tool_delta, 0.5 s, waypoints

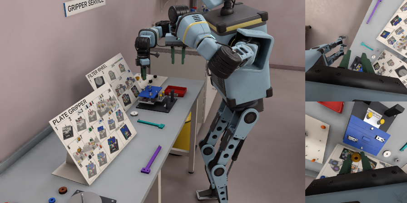R -63 668 1696, 0 100 0, 29 0 -96, 27. L 108 436 1292, 0 100 -1, -99 0 12, 32. Base. Camera 828, -1 44 90, 100 1 0

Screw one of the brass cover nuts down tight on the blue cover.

R495522538499499494473 L500500500 B500500500
